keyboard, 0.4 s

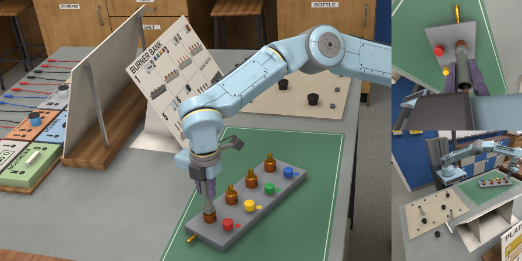R -51 749 964, 0 100 0, -79 0 62, 21. Base. Camera 860, -6 52 85, 99 11 0

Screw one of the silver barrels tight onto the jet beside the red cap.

> a2 s2 e14 x9
